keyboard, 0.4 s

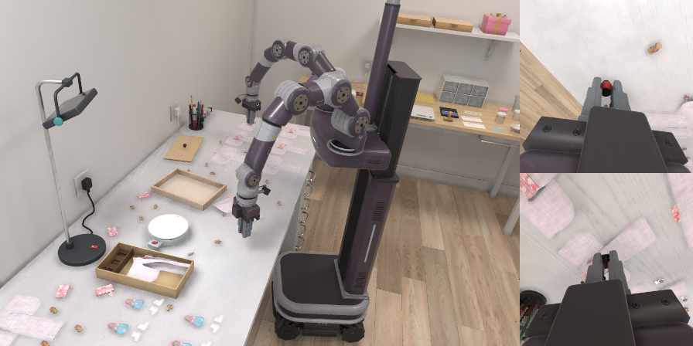R 16 895 2062, 0 100 0, 72 0 -69, 11. L 15 895 1125, 0 100 0, -55 0 83, 18. Base. Camera 986, 4 51 86, 100 -7 0

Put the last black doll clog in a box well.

R> a23 r5 s46 q13 x4 L> a13 r9 w16 e4 x3
